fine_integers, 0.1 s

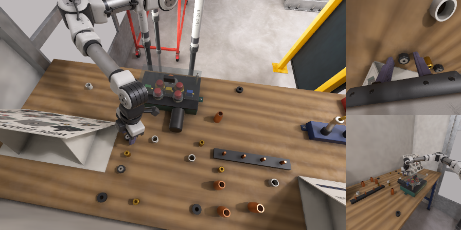R 814 -44 19, 25 -24 -94, 71 70 1, 46. Base. Camera 988 156 609, -44 -7 -90, -16 99 0
81356,-4393,1926,10863,25912,-1748,4642,0,0,0

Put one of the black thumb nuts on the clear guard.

81357,-4395,2015,10867,25905,-1741,1542,-1,16,1
